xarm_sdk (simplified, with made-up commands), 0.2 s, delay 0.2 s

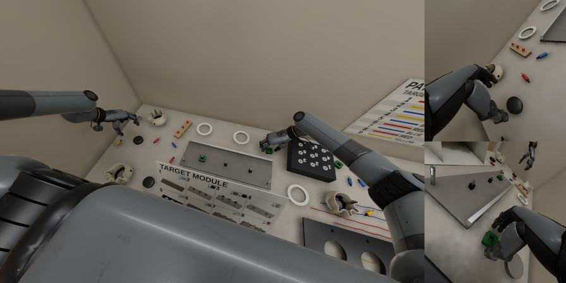R 571 -165 26, 0 0 -100, -19 98 0, 51, tips 17 13 124, 27 80 125, 6 81 124, -13 40 67. L 422 563 117, -1 0 -100, -95 32 1, 73, tips 17 -2 124, 28 -91 125, 6 -91 125, -13 -40 66. Base. Head 17 57. Camera 117 21 692, 52 16 -84, 29 -96 0
right.set_servo_cartesian([570.9, -164.5, 25.9, 180.0, 0.1, -169.1])
right.set_gripper_position(449)
right.move_thumb(17.0, 13.3, 123.6)
right.move_index(26.6, 80.4, 124.9)
right.move_middle(5.6, 80.7, 124.3)
right.move_ring(-13.1, 40.4, 66.7)
left.set_servo_cartesian([422.0, 563.1, 116.7, 179.6, 0.0, -108.6])
left.set_gripper_position(644)
left.move_thumb(16.5, -2.0, 123.9)
left.move_index(27.6, -91.3, 124.8)
left.move_middle(5.6, -91.2, 124.5)
left.move_ring(-13.1, -40.1, 66.2)
base.move(0.0, 0.0, 0.0)
head.move(17.2, 57.3)

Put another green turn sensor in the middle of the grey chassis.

right.set_servo_cartesian([570.5, -164.6, 18.0, 180.0, 0.1, -169.2])
right.set_gripper_position(454)
right.move_thumb(17.1, 12.8, 123.6)
right.move_index(26.4, 80.6, 124.9)
right.move_middle(5.6, 80.7, 124.7)
right.move_ring(-13.0, 40.4, 66.1)
left.set_servo_cartesian([421.9, 563.1, 116.7, 179.6, 0.0, -108.6])
left.set_gripper_position(641)
left.move_thumb(16.7, -2.7, 123.9)
left.move_index(27.7, -91.5, 124.8)
left.move_middle(5.6, -91.4, 124.5)
left.move_ring(-13.4, -40.7, 65.6)
base.move(0.1, 0.0, 0.0)
